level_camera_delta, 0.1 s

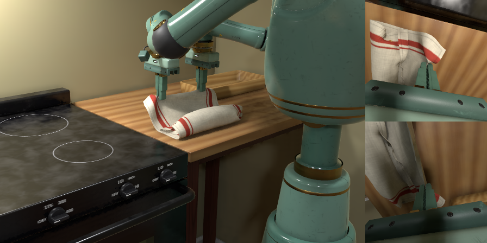R 69 386 1528, 0 100 0, -67 0 74, 2. L -56 385 1414, 0 100 0, -67 0 74, 2. Base. Camera 472, 1 31 95, 100 -2 0

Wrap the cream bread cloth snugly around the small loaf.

R509485491500500499503 L509484491500500500498 B500500500
